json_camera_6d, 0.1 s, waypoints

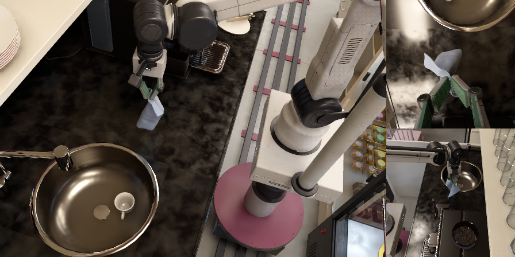R -123 -96 956, -11 58 81, -98 -18 0, 3. Base. Camera 1842, 11 -58 -81
{"arm": {"position": [-0.123, -0.096, 0.956], "rotation": [-0.146, 0.796, -0.588, -0.983, -0.184, -0.004], "gripper": 0.003}, "base": [0.000, 0.000, 0.000]}

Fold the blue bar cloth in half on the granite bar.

{"arm": {"position": [-0.124, -0.095, 0.957], "rotation": [-0.146, 0.796, -0.588, -0.983, -0.183, -0.004], "gripper": 0.000}, "base": [0.000, 0.000, 0.000]}
